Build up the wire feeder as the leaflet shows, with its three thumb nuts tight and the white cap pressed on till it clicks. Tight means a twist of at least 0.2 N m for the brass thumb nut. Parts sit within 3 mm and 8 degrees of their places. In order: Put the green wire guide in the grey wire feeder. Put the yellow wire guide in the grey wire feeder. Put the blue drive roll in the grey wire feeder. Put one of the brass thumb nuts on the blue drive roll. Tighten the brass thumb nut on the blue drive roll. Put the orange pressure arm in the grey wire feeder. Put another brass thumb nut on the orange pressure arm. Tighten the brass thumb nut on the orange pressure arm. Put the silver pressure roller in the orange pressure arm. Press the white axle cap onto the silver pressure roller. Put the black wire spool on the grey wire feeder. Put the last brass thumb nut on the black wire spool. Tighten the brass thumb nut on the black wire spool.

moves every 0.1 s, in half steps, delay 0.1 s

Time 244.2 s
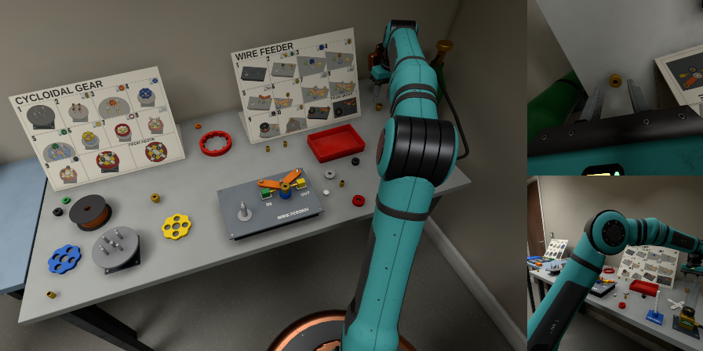C550 R595672481500600500403500477041

R498556502
R500546502
R500526498
hold
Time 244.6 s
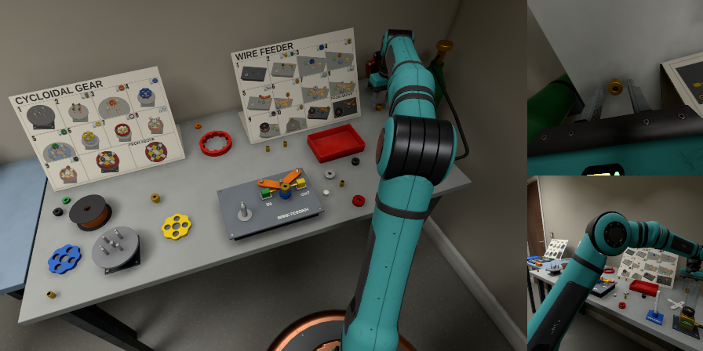C550 R595680481500600499403500475041

hold
R498498498
hold
hold
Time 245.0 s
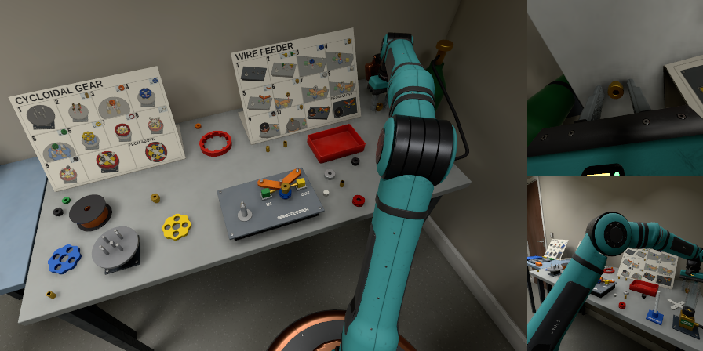C550 R595681481500600500403500475041

R498496498
R498496498502498500460
hold
hold
hold
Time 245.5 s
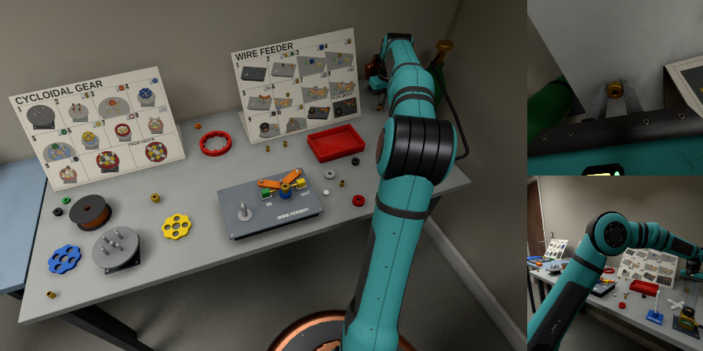C550 R595682481500600500403500474025

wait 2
R496468492502500500500
R489440483506498500500
R474414461514494501500
R455410438522488499500
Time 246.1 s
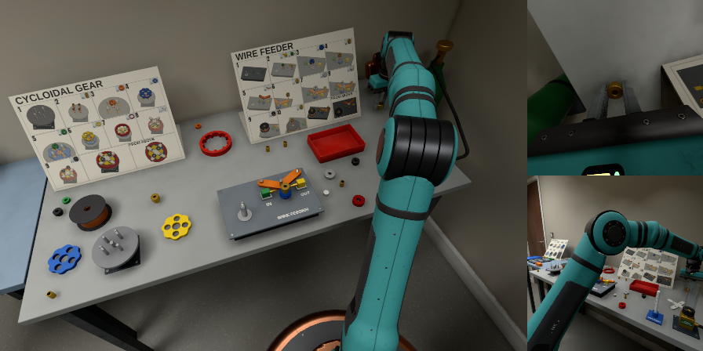C550 R595678480500600501404500474024

R440422421526478497500
R428436412524468495500
R424458416520460493500
R422472418514458493500
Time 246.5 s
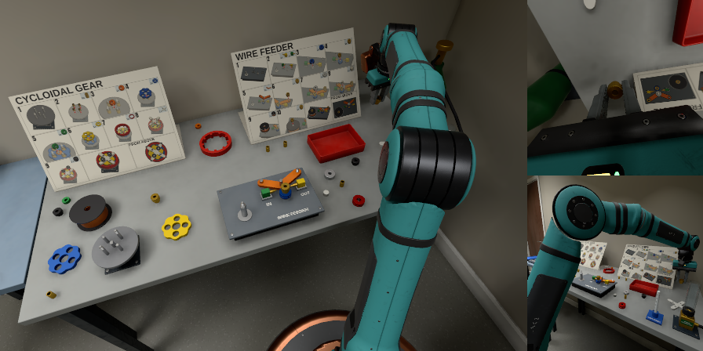C550 R586664468500599515407506463024

R422480422510456490500
R422484422506456490500
R422486424505454488500
R422488424503456488500
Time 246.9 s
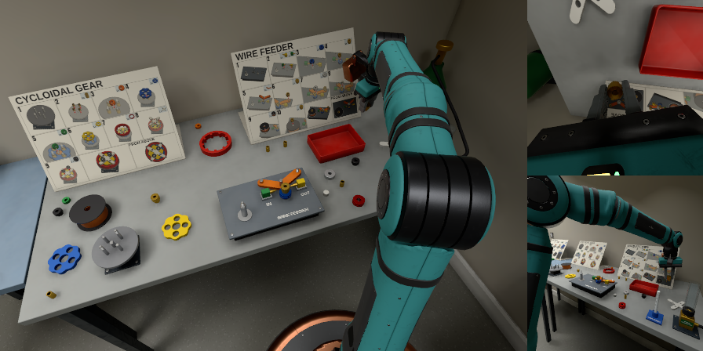C550 R571660453501597523423515438024

R422488424500454490500
R422488422500456490500
R422488422498454490500
R422490422496456490500
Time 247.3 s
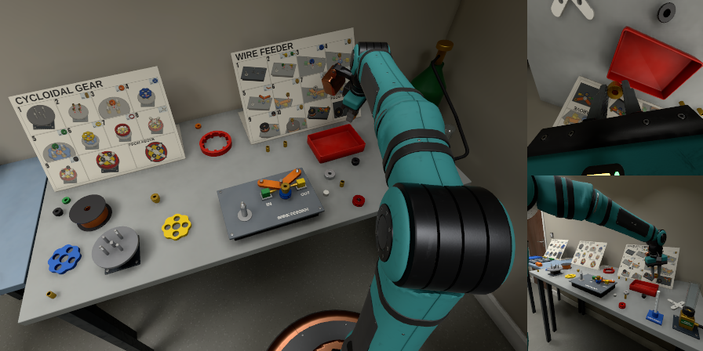C550 R559659442501597524441520422024

R422490424494454492500
R422492424492456492500
R424490422492456494500
R424492422490456494500
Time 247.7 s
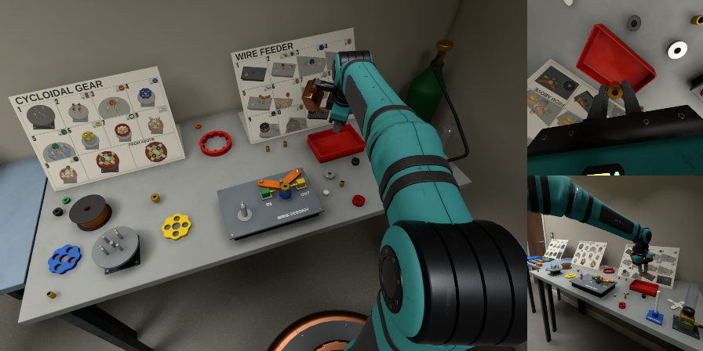C550 R545658428501597523466522408024

R424492422488454493500
R426494424486456493500
R426496424484456493500
R428498424482458495500
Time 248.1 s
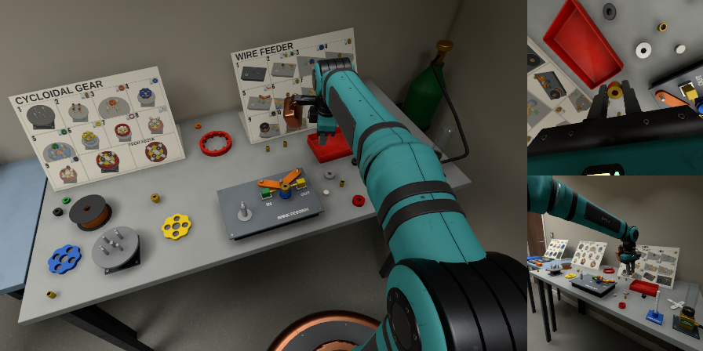C550 R532657415500599517493517402024

R428504424480458497500
R433514429480460499500
R447530441482468499500
R462540458486476499500
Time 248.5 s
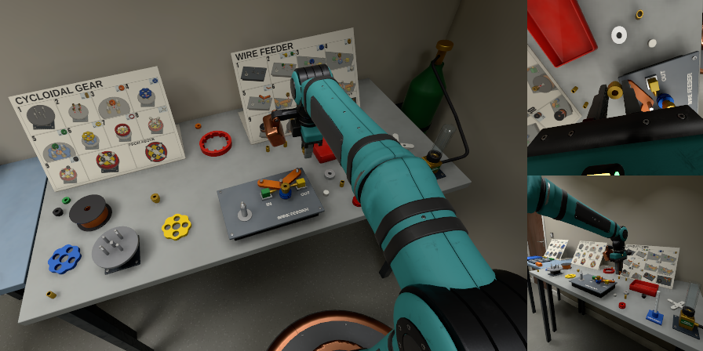C550 R519658402500600506519506402024

R479534479
hold
hold
hold
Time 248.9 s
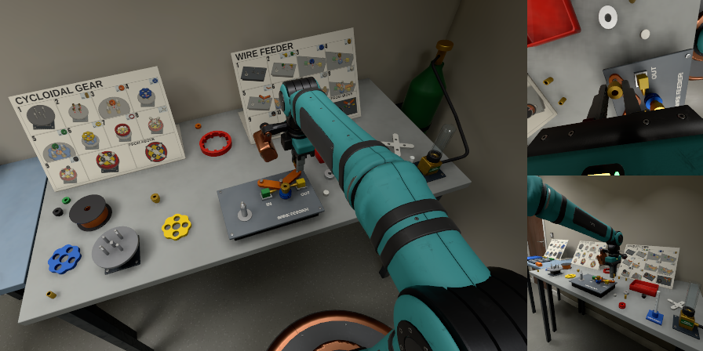C550 R514664397500600500530500405024

R500496498500500500500
hold
R500500498
R500502500
R500506500
R500506500
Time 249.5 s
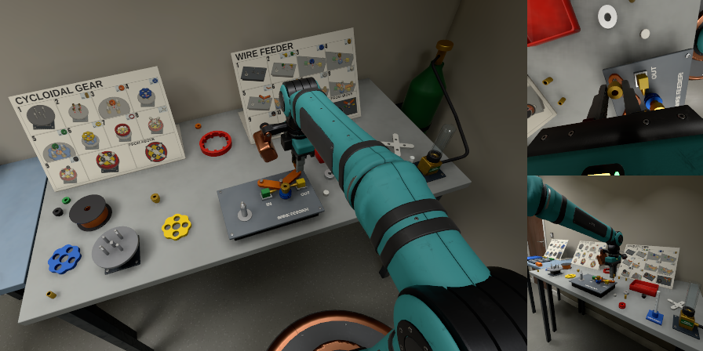C550 R514664397500600500530500404024

R500506498
R500506498
R500508498
R500508498
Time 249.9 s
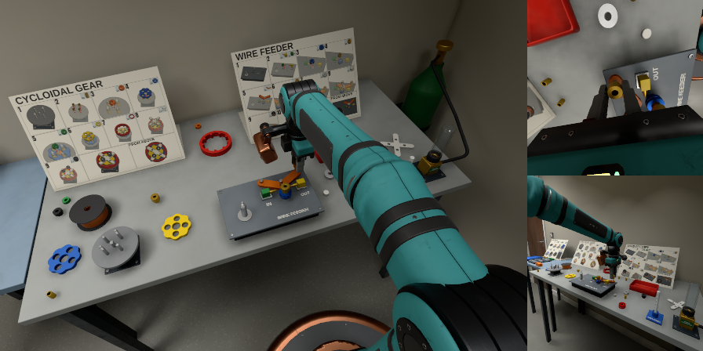C550 R514666397500600500530500404024

R500508498
R500506498
R502504498
hold
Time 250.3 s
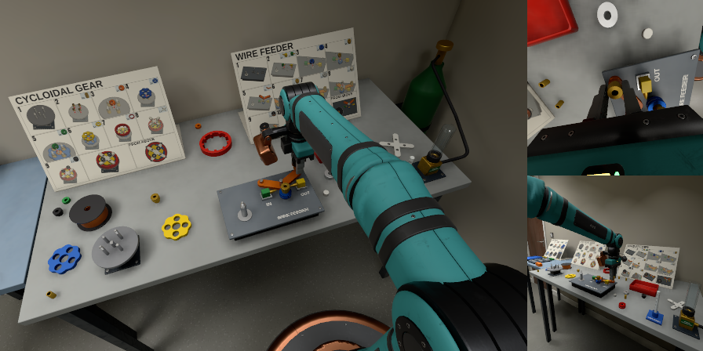C550 R514668397500600500530500404024

hold
R500498500500510500500
R500496500500528500500
R500496500500566500500
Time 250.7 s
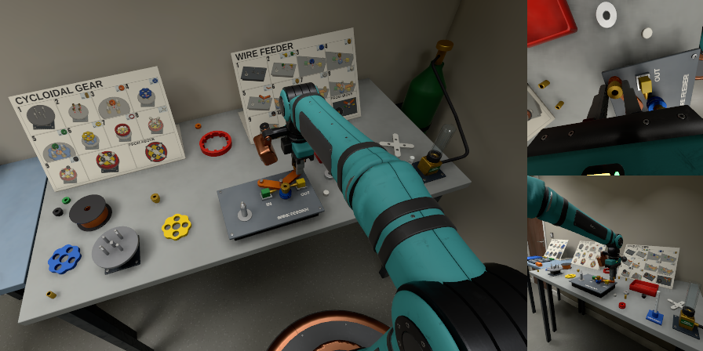C550 R514668397500600500524500403024

R500496498500600500500
R500496498500624500500
R500496498500632500500
R500496498500634500500
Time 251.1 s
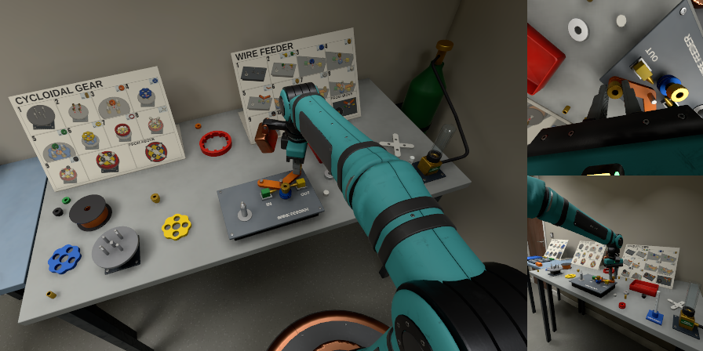C550 R514668397500600500459500409024

R500496498500634500500
R500496498500634500500
R500496498500632500500
R500496498500632500500
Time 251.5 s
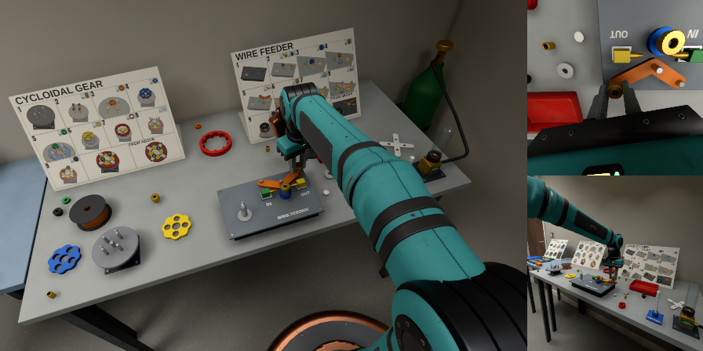C550 R514668397500600500405500468024

R500496498500632500500
R500496498500634500500
R500496498500634500500
R500496498500634500500
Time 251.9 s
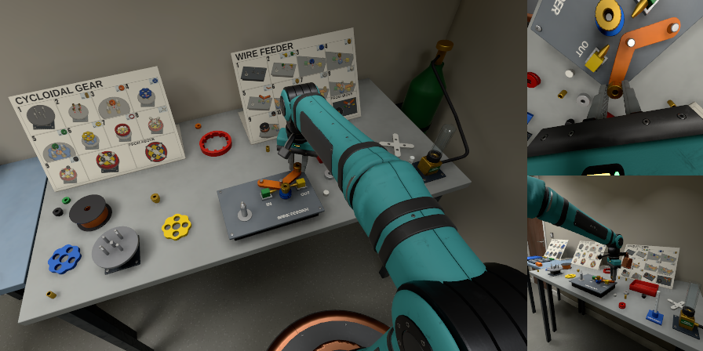C550 R514668397500600500407500537024

R498496498500634500500
R498496498500634500500
R498496498500632500500
R498496498500632500500
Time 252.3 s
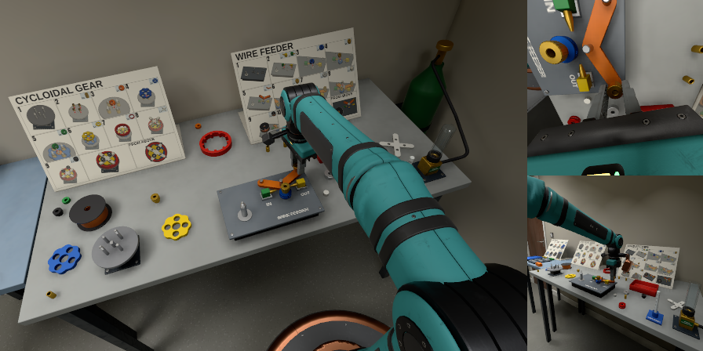C550 R514668397500600500473500596024

R498496498500632500500
R498496498500634500500
R498496498500634500500
R498496500500634500500
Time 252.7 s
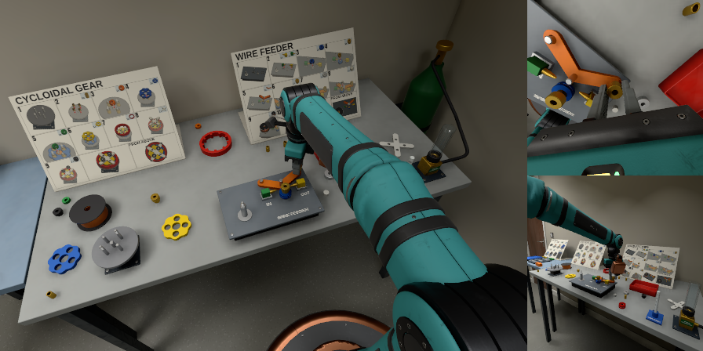C550 R514668397500600500542500591024

R498496500500626500500
R498496500500588500500
hold
hold
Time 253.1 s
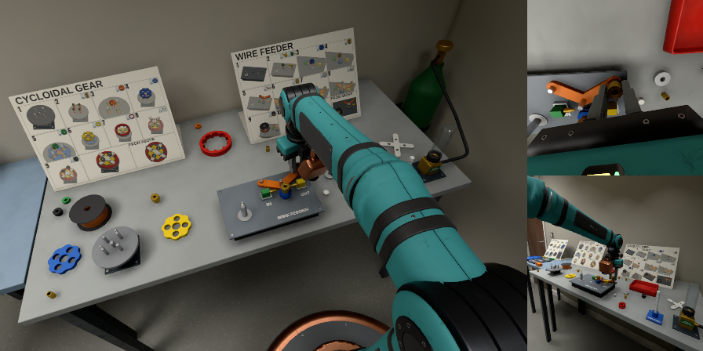C550 R514668397501600500590500544024

hold
hold
R498496500500500500510
R498496500500500500508
hold
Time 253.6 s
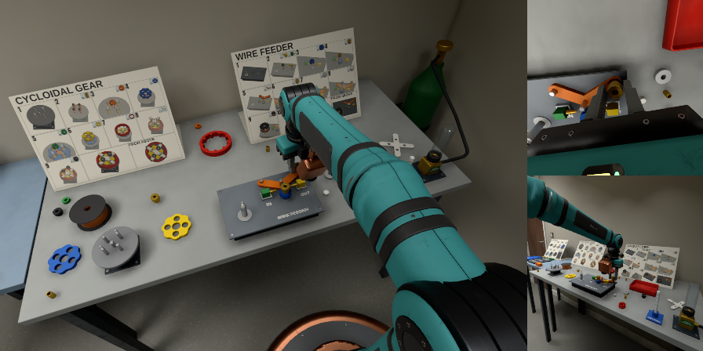C550 R514668397501600500591500542034

hold
R502500498500474502500
R502500498500430502500
R502498498500388500500
